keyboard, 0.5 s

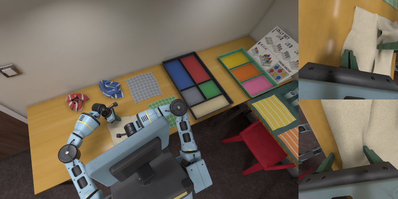R -71 1107 263, 0 100 0, -40 0 92, 89. L -181 1105 406, 52 86 -2, 34 -23 -91, 3. Base. Camera 1943, 4 89 46, 100 -4 0

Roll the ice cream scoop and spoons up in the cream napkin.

R> d2 f1 s6 x3 L> z4
